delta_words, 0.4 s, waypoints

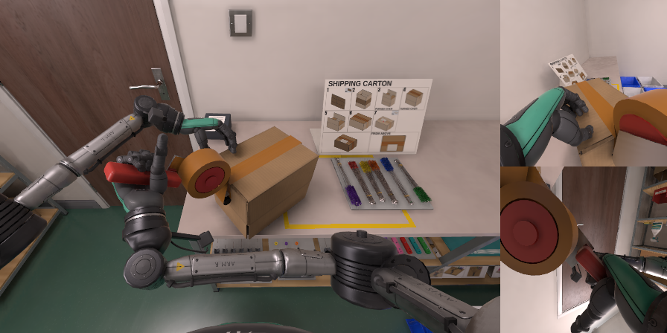R -177 248 307, 15 -66 74, -68 48 56, 45, tips 3 -20 118, 21 42 65, 6 38 66, -6 32 63, -13 27 69. L -67 389 423, 51 80 -33, -80 29 -53, 27, tips 15 -26 124, 21 -68 125, 4 -68 125, -12 -69 122, -28 -71 109. Base. Head 0 45. Camera 1432, 0 72 69, 100 0 0

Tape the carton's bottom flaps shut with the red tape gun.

R right 17 up 10 away 16 tipnear 2 tipleft 3 open 1t499500500i500503497m500501499r498501496l507502493 L left 2 down 9 near 2 tipaway 0 open 19t491519501i500499500m500500500r499501500l500500500 B500500500
